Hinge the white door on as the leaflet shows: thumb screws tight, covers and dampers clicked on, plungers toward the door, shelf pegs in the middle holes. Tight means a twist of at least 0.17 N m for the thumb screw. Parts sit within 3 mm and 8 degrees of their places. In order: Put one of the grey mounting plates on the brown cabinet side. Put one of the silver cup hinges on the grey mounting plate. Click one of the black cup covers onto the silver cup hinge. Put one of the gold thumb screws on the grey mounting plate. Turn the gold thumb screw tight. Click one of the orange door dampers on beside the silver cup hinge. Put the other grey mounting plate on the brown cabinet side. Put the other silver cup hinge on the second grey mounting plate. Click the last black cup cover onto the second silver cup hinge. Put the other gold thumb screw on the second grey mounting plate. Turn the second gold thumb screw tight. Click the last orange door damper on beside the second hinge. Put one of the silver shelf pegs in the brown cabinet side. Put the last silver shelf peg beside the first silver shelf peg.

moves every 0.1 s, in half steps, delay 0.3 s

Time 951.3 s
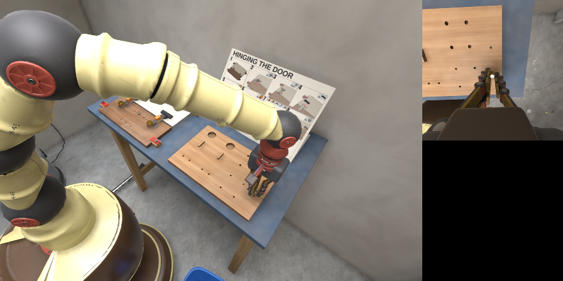C549 R542646326501600499578498438008e448534314

R492486504
R487474508
R474466523
R459468535
R441476553
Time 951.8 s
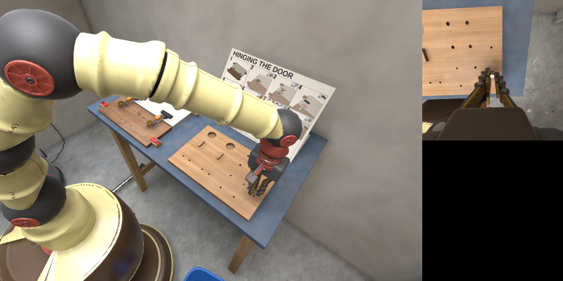C549 R541644326501600499578499438008e447534314

R427486565
R416494574
R411496577
R408496578
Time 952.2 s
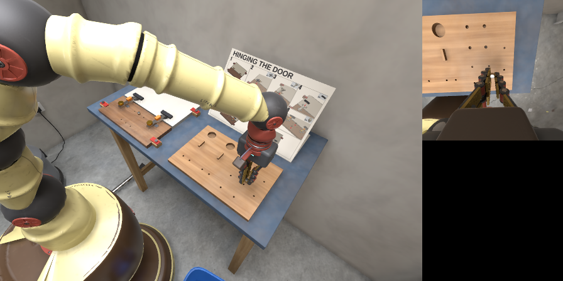C549 R532639334502600499578498438008e440530316

R408496578
R406496578
R405496575
R404494573
